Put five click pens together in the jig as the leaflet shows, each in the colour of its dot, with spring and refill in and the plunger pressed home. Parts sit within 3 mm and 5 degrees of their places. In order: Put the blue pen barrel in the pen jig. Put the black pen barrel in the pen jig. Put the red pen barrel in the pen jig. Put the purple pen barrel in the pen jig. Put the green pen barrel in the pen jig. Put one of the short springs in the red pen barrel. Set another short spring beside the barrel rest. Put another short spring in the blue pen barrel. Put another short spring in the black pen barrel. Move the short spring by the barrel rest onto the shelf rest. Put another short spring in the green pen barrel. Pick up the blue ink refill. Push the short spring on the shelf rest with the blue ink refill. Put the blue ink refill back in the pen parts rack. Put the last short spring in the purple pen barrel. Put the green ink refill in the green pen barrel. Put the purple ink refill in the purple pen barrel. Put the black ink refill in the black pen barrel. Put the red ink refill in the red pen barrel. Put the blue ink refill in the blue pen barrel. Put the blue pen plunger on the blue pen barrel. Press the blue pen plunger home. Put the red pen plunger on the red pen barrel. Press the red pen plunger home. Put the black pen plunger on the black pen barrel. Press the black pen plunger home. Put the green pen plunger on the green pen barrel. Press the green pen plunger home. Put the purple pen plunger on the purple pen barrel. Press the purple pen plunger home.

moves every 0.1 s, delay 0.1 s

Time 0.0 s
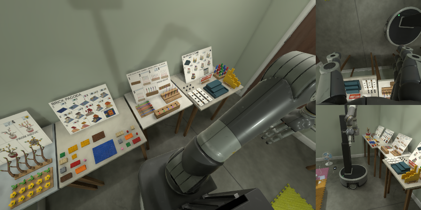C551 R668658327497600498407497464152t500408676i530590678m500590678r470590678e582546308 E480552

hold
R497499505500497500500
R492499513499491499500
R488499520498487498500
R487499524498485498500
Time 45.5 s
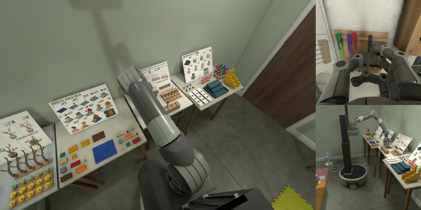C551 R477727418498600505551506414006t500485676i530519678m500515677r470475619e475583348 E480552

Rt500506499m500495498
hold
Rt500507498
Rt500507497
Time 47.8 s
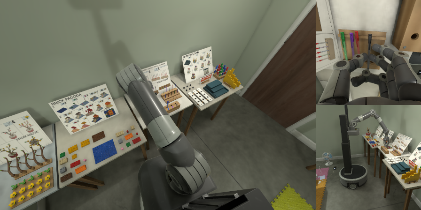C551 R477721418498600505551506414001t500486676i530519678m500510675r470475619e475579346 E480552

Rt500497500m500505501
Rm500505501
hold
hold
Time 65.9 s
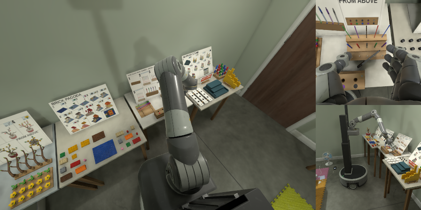C551 R543704453478581554591497542095t500439676i530558678m500558679r470558678e512579362 E480552

hold
hold
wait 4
Rt500508500i500494500m500494500r500494500
Rt500509500
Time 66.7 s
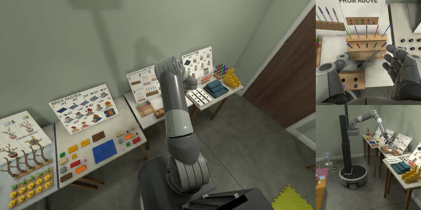C551 R543704453478581554591497542095t500439676i530558678m500558679r470558678e512579362 E480552

Rt500509500i500494500m500494500r500494500
Rt500509500i500494500m500494500r500494500
Rt500509500i500494500m500494500r500494500
Rt500509500i500494500m500494500r500494500
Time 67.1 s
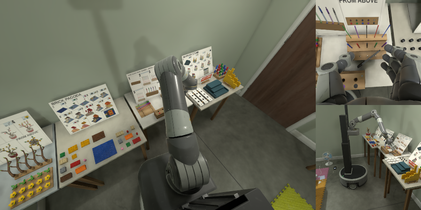C551 R543704453478581554591497542080t500449676i530551678m500552679r470551678e512579362 E480552

Rt500508500i500494500m500494500r500494500
Rt500508500i500494500m500494500r500494500
Rt500507499i500494499m500494499r500494499
Rt500507499i500494499m500494499r500494499
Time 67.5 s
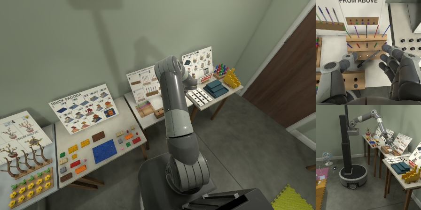C551 R543704453478581554591497542063t500458676i530544678m500545679r470544678e512579362 E480552

Ri500494499m500494499r500494499
Ri500494499r500494499
Rt500502500i500494499m500496500r500494499
R501497499502503498500i500494499m500496500r500494499e500492496
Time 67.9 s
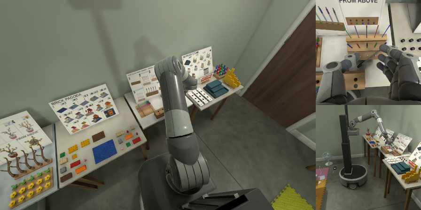C551 R543704453478581554591497542050t500464676i530537677m500538677r470537677e512579362 E480552

R502494499504507496500i500494499m500496500r500494499e500484493
R501493498505509495500i500495499m500496500r500495499e498483491
R500494498504509495500i500495499m500496500r500495499e497485491
R500495498503508495500i500495499m500496500r500495499e496487492
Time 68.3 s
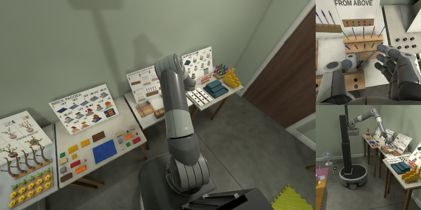C551 R544701453487579560594490534045t500465676i530531676m500534677r470531676e512574359 E480552

R501493499503508495500i500495499m500496500r500495499e494489493
R502494499502508495500i500495499m500496500r500495499
R501496498501508495500i500495498m500496499r500495498
R501496499501508494500i500495498m500496499r500495498
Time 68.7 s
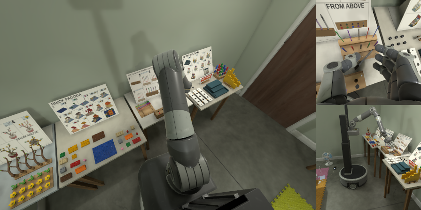C551 R545699453498577564596483523041t500465676i530526675m500529677r470526675e509569356 E480552

R501495500501507494500i500495498m500496499r500495498
R501495500500507495500i500495498m500497500r500495498
R501496500499507495500i500495498m500497500r500495498
R501497500499507495500i500495498m500497500r500495498
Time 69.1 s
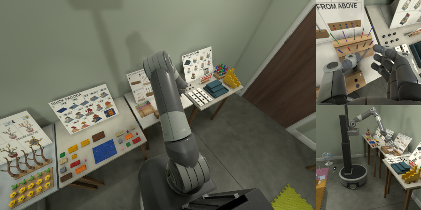C551 R546697452513576564596475511036t500465676i530519672m500525676r470519672e501569354 E480552

R501498500499507496500i500495498m500497500r500495498
R501499500498507497500i500495498m500496500r500495498
R501500500497507497500i500495498m500496500r500495498
R501500500497507497500i500495498m500496500r500495498
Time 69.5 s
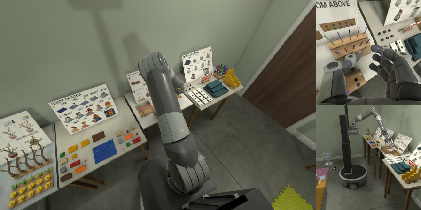C551 R547696452524576560595469501032t500465676i530514670m500521677r470514670e497569352 E480552

R501500501497507498500i500495497m500496499r500495497
R502501501496507499500i500495498m500496499r500495498
R502502501496507500500i500495498m500495499r500495498
R502503501495507501500i500495497m500496499r500495497
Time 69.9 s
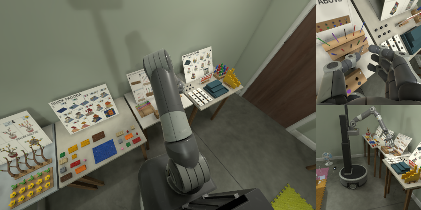C551 R548696452532578553594466493028t500465676i530508667m500517676r470508667e503567353 E480552

R501503501495507502500i500495497m500496499r500495497
R502503502495507503500i500495497m500496499r500495497
R502504501495506503500i500495497m500496499r500495497
R501504501494506504500i500496497m500496499r500496497
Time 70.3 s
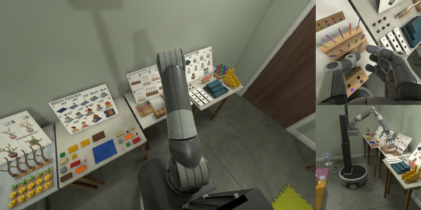C551 R549698452536583544593468485023t500465676i530502664m500512675r470502664e514566356 E480552

R501505501494506506500i500496497m500496499r500496497
R502506502494506507500i500496497m500496499r500496497
R503508502494506507500i500496497m500496499r500496497
R502508502495506508500i500496497m500496499r500496497
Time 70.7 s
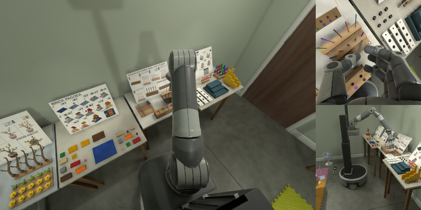C551 R549700452533589533594473479018t500465676i530497661m500507674r470497661e525569358 E480552

R502508502495505509500i500496497m500496499r500496497
R503509502495505510500i500496497m500497499r500496497
R503510503495505511500i500496497r500496497
R503511503495504512500i500496497r500496497
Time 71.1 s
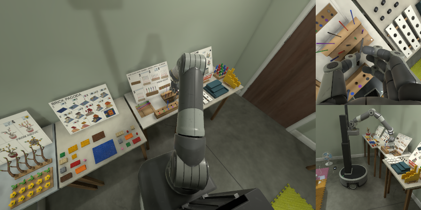C551 R550704453523594523595483472014t500465676i530493657m500503673r470493657e536575361 E480552

R503512503496504512500i500496497r500496497
R504512503496504513500i500496497r500496497
R503511503496504514500i500496497r500496497
R503511503497503515500i500496497r500496497
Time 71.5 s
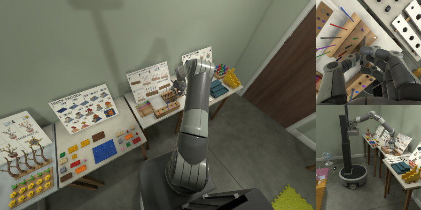C551 R551710454507599515594498467013t500465676i530488654m500502672r470488654e548583362 E480552

R503513502498503516500i500496497r500496497
R504514501499503516500i500496496r500496496
R504513501500503515500i500496496r500496496
R502507501500502510500i500497496r500497496
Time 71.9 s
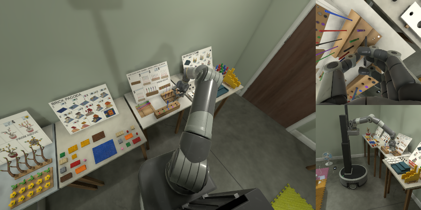C551 R551716454485598511591518462013t500465676i530483650m500502672r470483650e561595362 E480552

Ri500497496r500497496
R499500500i500497496r500497496
Ri500497496r500497496
Ri500497496r500497496
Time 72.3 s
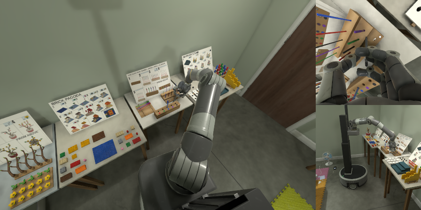C551 R552717455477597511588526460013t500465676i530480645m500502672r470480645e565599362 E480552

Ri500497496r500497496
Ri500497496r500497496
Ri500497496r500497496
Ri500497496r500497496
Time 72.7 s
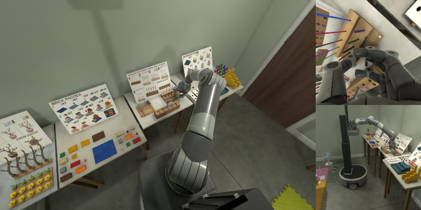C551 R552717455477597512588526460013t500465676i530476641m500502672r470476641e565599362 E480552

Ri500498497r500498497
Ri500499498r500499498
Rt500494500i500501499m500496497r500501499
Rt500495500i500500498m500495497r500500498
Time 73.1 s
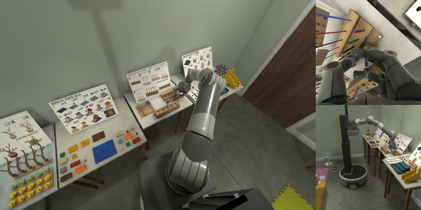C551 R552717455477597512588526460013t500466675i530474637m500502672r470474637e565599362 E480552

Rt500497499m500495497
Ri500499497m500496497r500499497
Rt500498500m500497498
Rt500497499m500497498
Ri500500498m500498498r500500498
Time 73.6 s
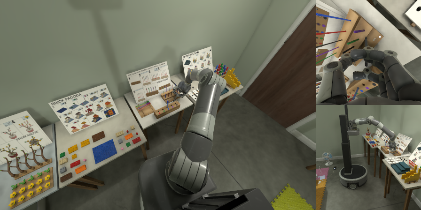C551 R552717455477597512588526460010t500462674i530473634m500496668r470473634e565599362 E480552

hold
Ri500500498m500499498r500500498
Rt500500499i500500498m500499498r500500498
Rt500501499m500499498
Ri500500498m500499498r500500498
Rt500502499m500499498
Ri500500498m500498498r500500498
hold
Rt500502499i500500498m500499499r500500498
hold
Ri500500498r500500498
Rt500502499
Ri500500498r500500498
hold
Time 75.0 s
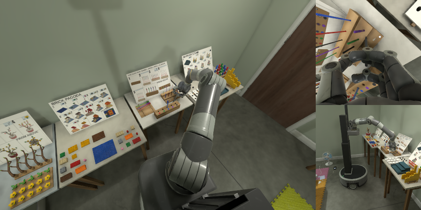C551 R552717455477597512588526460003t500465670i530474626m500491662r470474626e565599362 E480552

Rt500502499i500500498r500500498
hold
Ri500500498r500500498
Rt500502499
Ri500500498r500500498
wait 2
Rt500501499i500500498r500500498
hold
Rt500501499
Rt500502499i500501499r500501499
Rt500491503i500501499r500501499
Rt500491503i500501499r500501499
Rt500491503i500500499r500500499
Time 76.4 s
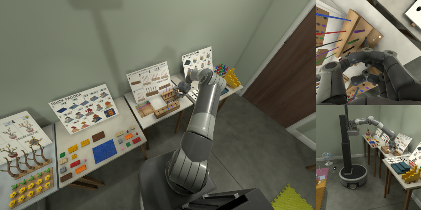C551 R552717455477597512588526460000t500468668i530474621m500491662r470474621e565599362 E480552

Rt500491502i500500499r500500499
Rt500490502i500500499r500500499
Rt500490502
Rt500490501
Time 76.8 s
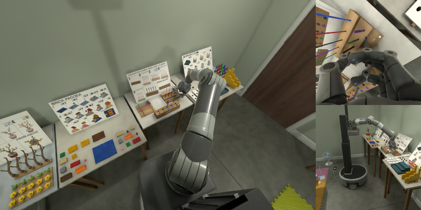C551 R552717455477597512588526460011t500456672i530475620m500491662r470475620e565599362 E480552

Rt500491501
Rt500492500
Rt500494500
Rt500495500
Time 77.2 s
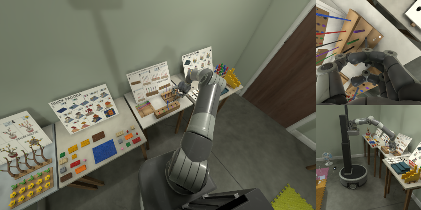C551 R552717455477597512588526460022t500446673i530475619m500491662r470475619e565599362 E480552

Rt500496499
Rt500496499
hold
Rt500498499
hold
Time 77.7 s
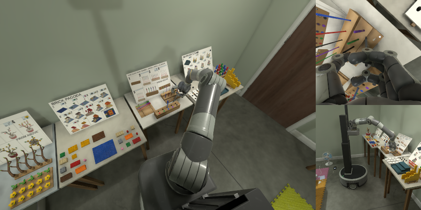C551 R552717455477597512588526460028t500439672i530475619m500491662r470475619e565599362 E480552

hold
hold
Rm500498498
Rt500503500
Rm500498498
Rt500503500m500498498
Rt500503500
Rm500499498
Rt500502500
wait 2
Rt500501500
hold
Rt500501500
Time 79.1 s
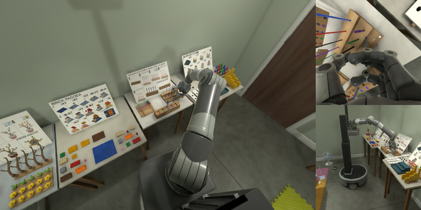C551 R552717455477597512588526460020t500444672i530475619m500488658r470475619e565599362 E480552

hold
hold
hold
hold
Rt500501500
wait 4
Rt500503500
Rt500506500
hold
hold
Rt500503500
hold
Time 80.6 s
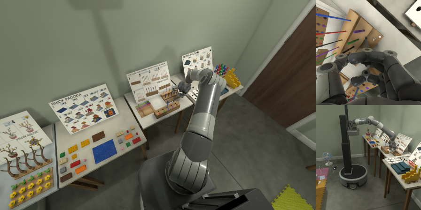C551 R552717455477597512588526460014t500450672i530475619m500488658r470475619e565599362 E480552

hold
Rt500502500
hold
hold
hold
hold
Rt500500499
hold
Rt500500499
Rt500501500
Rt500502500
hold
hold
Rt500501499
Rt500502500
Rt500502500
Rt500502500
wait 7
R500502500501500502500
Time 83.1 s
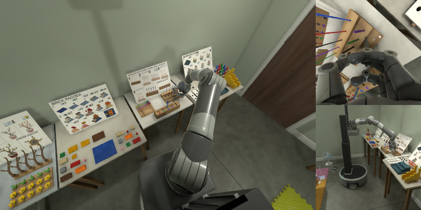C551 R552717455477597512588526460008t500456670i530475619m500488658r470475619e565599362 E480552

R500504501502500504500
R500507501503500505500
R500507501503499505500t500500499
R500509499503500505500
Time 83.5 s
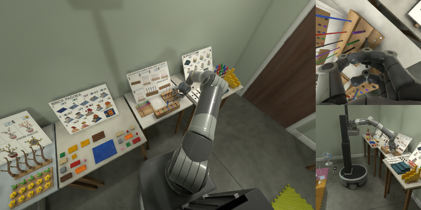C551 R551720455472595514586532461008t500456670i530475619m500488658r470475619e568601361 E480552

R500509500503500505500t500501499
R500509500502500504500
R500508500502500503500t500502499
R499507499
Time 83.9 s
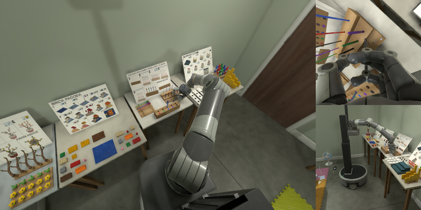C551 R551723455466592517585538463008t500457669i530475619m500488658r470475619e572606359 E480552

R500506499
R500505500t500502499
R500504500
R500502500
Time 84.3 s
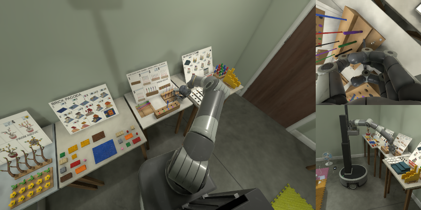C551 R551726455465592518584540463006t500459668i530475619m500488658r470475619e573608359 E480552

R500501500t500501499
Rt500501499
Rt500502499
hold
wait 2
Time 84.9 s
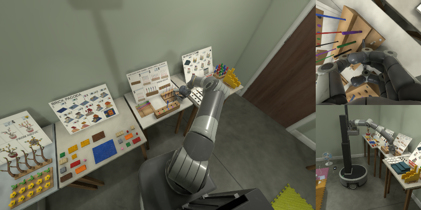C551 R551727455465592518584540463003t500461667i530475619m500488658r470475619e573609359 E480552

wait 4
Rt500491502
hold
Rt500491502
hold
hold
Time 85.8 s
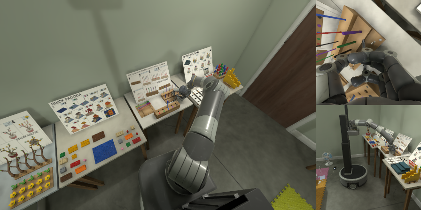C551 R551727455465592518584540463011t500453669i530475619m500488658r470475619e573609359 E480552

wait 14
Rt500503500
hold
hold
hold
Rt500501499
hold
hold
Rt500501499
hold
hold
R500502500499500500500
R500504500
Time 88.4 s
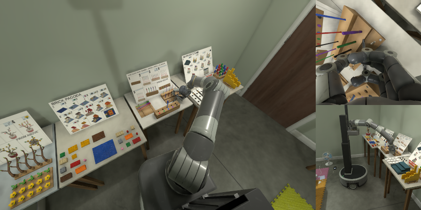C551 R551727455465592518584540463009t500456668i530475619m500488658r470475619e573609359 E480552

R500505500
R501506499
R501507499
R500507499
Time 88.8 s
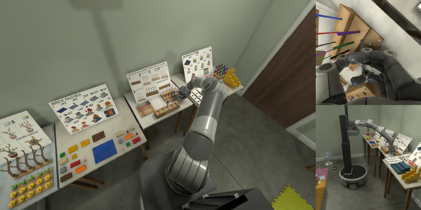C551 R551729455465592517584539463009t500456668i530475619m500488658r470475619e572611360 E480552

R499506500
R499505500
R499504500
R500504500
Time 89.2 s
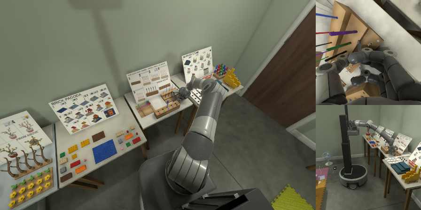C551 R551732455465592517584539463008t500456668i530475619m500488658r470475619e572613360 E480552

R500503500
R500502500
R499501500
hold
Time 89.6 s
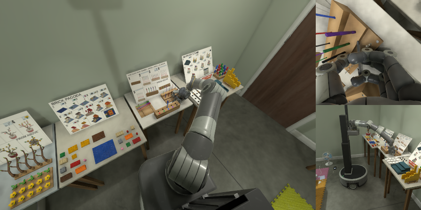C551 R551733455465592518584539463008t500456668i530475619m500488658r470475619e572614360 E480552

hold
hold
Rm500501501
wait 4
Rt500506500
hold
hold
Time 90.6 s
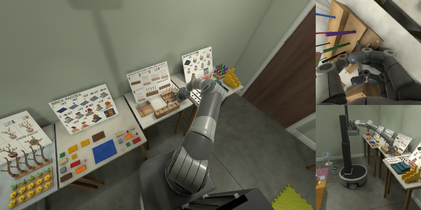C551 R551733455465592518584539463008t500456668i530475619m500488657r470475619e572614360 E480552

Rt500505499
Rm500500501
Rt500505499m500499500
hold
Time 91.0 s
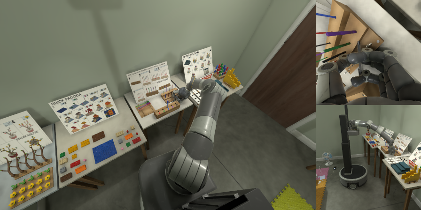C551 R551733455465592518584539463005t500460668i530475619m500488658r470475619e572614360 E480552

Rm500498499
Rm500497498
hold
Rm500497497
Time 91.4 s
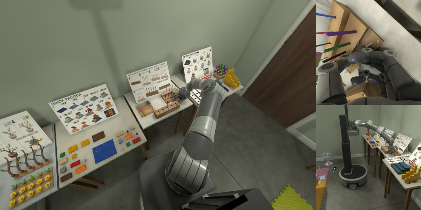C551 R551733455465592518584539463004t500461668i530475619m500488659r470475619e572614360 E480552

hold
hold
hold
hold
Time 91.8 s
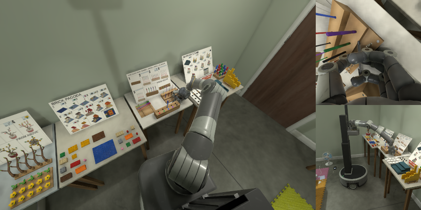C551 R551733455465592518584540463004t500461668i530475619m500489658r470475619e572614360 E480552

hold
hold
hold
hold
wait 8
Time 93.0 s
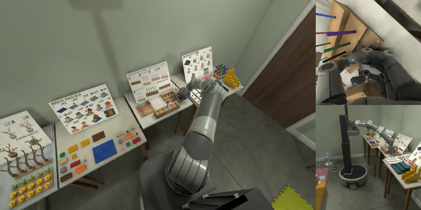C551 R551733455465592518584540463004t500461668i530475619m500489658r470475619e572614360 E480552

hold
hold
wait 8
R501500500
R501499500
